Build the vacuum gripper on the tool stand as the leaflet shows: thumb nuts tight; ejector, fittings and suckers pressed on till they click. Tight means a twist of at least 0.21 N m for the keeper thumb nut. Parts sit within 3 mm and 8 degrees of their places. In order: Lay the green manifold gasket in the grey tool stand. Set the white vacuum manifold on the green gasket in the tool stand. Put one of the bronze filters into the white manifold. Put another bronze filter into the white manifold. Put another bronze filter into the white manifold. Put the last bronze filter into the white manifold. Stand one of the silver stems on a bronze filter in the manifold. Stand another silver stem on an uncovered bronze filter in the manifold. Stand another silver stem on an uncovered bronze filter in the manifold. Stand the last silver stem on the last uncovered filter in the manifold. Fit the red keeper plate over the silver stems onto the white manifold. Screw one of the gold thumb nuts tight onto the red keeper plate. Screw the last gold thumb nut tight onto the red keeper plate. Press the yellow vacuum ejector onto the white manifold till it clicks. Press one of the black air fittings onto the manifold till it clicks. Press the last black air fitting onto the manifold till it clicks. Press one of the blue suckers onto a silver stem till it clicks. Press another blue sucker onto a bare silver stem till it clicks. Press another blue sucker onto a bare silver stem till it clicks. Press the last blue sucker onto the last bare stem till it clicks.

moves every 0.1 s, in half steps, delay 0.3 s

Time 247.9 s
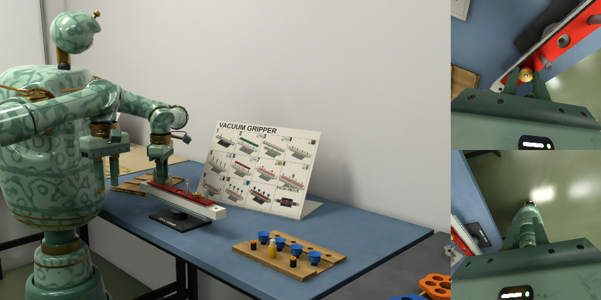C513 R427592548500600500429500429028e375548499 L447618646501600500469500405028e453577718

L495502503501604503500e491524495
L495502503499604502500e496508499
L495502503499604502500e498504499
L495502503501604503500e498504499
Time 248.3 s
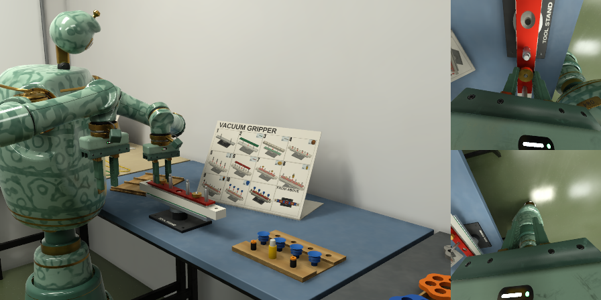C513 R427592548500600500429500429028e374548499 L447618646501600500410501457028e450584717

L495502503501606503500
L497502503501598503500
L497502503501560503500
L497502503501520503500
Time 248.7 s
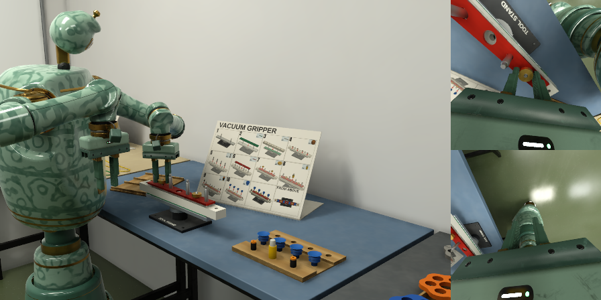C513 R427592548500600500429500429028e375548499 L447618646501600500406501535028e449585716

hold
hold
L497502501501500503510
L497502501501500503509
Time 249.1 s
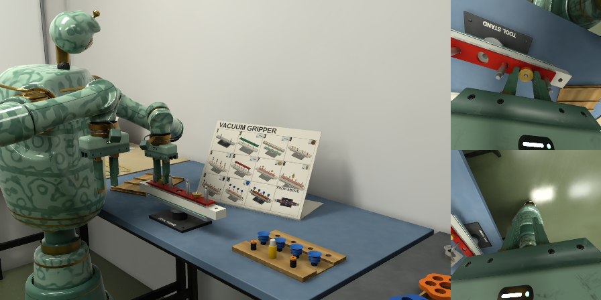C513 R427592548500600500429500429028e375548499 L447618646501600500425501566028e448588716

hold
hold
L500498500500474500500
L499498502500432500500
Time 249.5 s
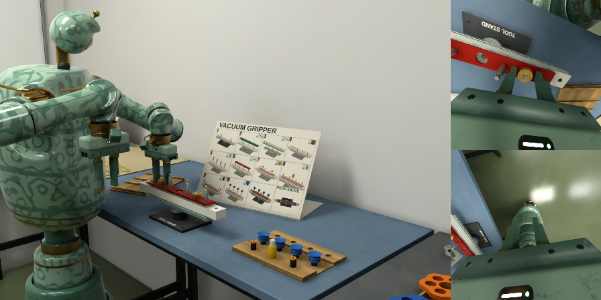C513 R427592548500600500429500429028e375548499 L447619647500600500425500567037e448588715

L499500502500404500500e512474508
L500500500501396498500
L500498500501396498500
L500498500500396500500e510470507
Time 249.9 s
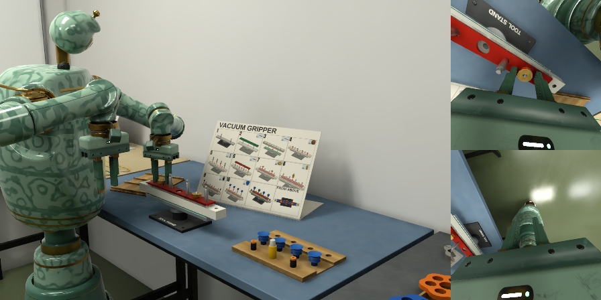C513 R427592548500600500429500429028e375548499 L447619647500600500407500538037e449586716

L498498499500396500500
L497498501500396500500
L500498500500396500500e509472505
L500498500500396500500
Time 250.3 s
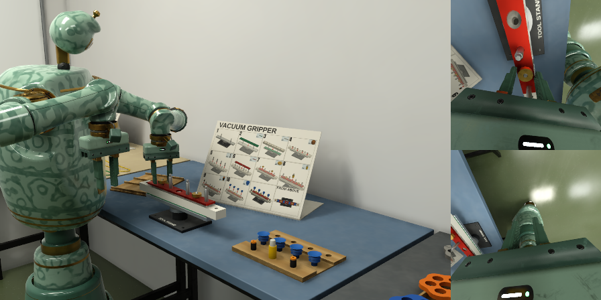C513 R427592548500600500429500429028e375548499 L447619646500600500409500459037e452579718

L500500500501396498500
L499500502501396498500e506472502
L499498502500396500500
L500498500500396500500
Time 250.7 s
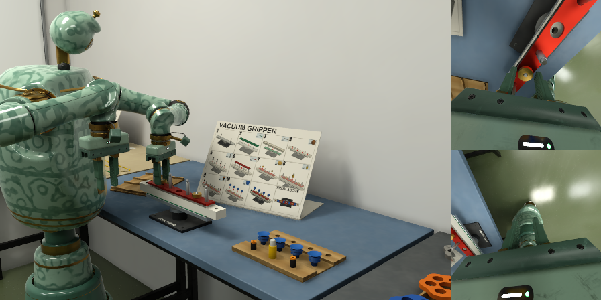C513 R427592548500600500429500429028e375548499 L447619646500600500465500406037e454572719

L498498499500396500500
L498498499500396500500e505476497
L500498500502396501500
L500500500502396501500
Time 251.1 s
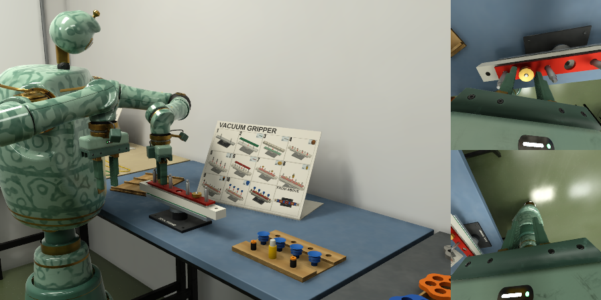C513 R427592548500600500429500429028e375548499 L447619647500600500534500406037e456565719

L500500500500396500500
L500498500500396500500e503476499
L499498502500396500500
L497500501500396500500
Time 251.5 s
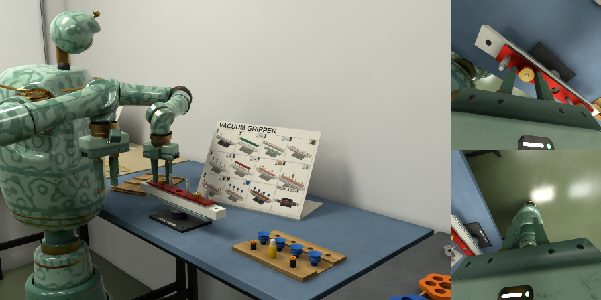C513 R427592548500600500429500429028e375548499 L447619646500600500595500469037e457559719

L498498499500394500500
L500498500502396501500e502474492
L500498500502396501500
L500498500500396500500
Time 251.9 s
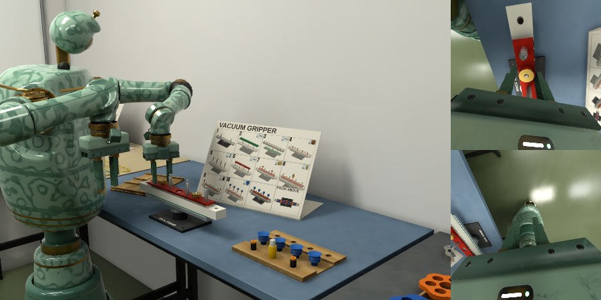C513 R427592548500600500429500429028e375548499 L447619647500600500588500547037e457553718

L500498500501396498500
L498500499500396500500e500478494
L498500499500396500500
L499498502500396500500
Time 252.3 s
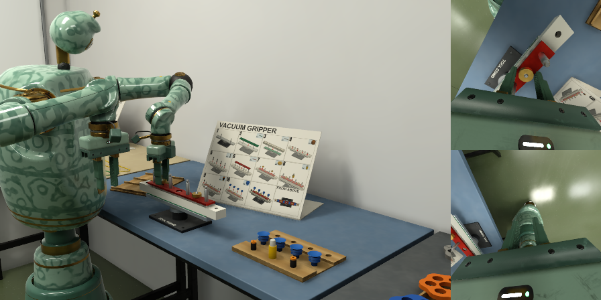C513 R427592548500600500429500429028e375548499 L447619647500600500528500596037e458546717

L500498500500420500500
L498498499500464500500
L500500500500492500500
L500500500
